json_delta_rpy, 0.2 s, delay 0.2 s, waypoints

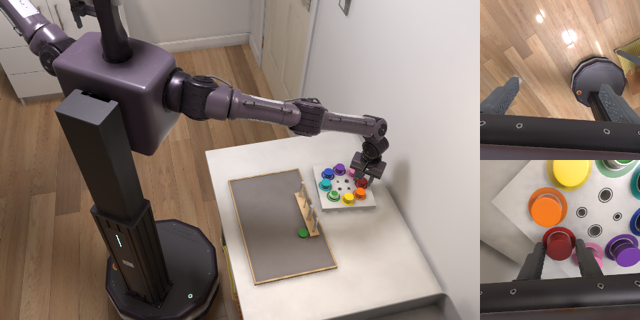R 365 -718 51, 9 -1 -100, 11 99 0, 41. L 436 421 343, 0 0 -100, 0 -100 0, 110. Base. Camera -688 -643 1302, 59 23 -77, 38 -92 2

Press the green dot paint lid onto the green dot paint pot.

{"right": {"position": {"x": -8.5, "y": 4.3, "z": 48.0}, "rotation": {"roll": 0.3, "pitch": 0.1, "yaw": 0.1}, "grip": 0.43}, "left": {"position": {"x": 0.0, "y": 0.3, "z": -0.3}, "rotation": {"roll": -0.1, "pitch": -0.1, "yaw": 0.0}}, "base": {"forward": 0.4, "left": 0.0, "turn_left": 0.0}}
